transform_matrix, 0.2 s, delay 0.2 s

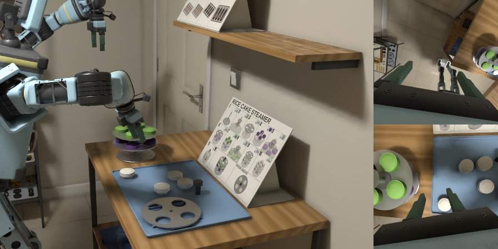R 439 -268 149, 37 5 -93, 13 -99 0, 52. L 481 310 403, 0 0 -100, 0 -100 0, 110. Base. Camera -163 -1718 725, 46 83 -32, 88 -48 2
right matrix: 0.918 0.133 0.373 0.439 0.123 -0.991 0.051 -0.268 0.376 -0.001 -0.927 0.149; gripper: 0.052
left matrix: 1.000 0.001 0.001 0.481 0.001 -1.000 -0.002 0.310 0.001 0.002 -1.000 0.403; gripper: 0.110
base: 0.000 0.000 0.000

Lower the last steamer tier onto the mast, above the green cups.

right matrix: 0.958 0.076 0.276 0.420 0.075 -0.997 0.013 -0.362 0.276 0.008 -0.961 0.122
left matrix: 1.000 0.000 0.001 0.481 0.000 -1.000 -0.002 0.310 0.001 0.002 -1.000 0.403
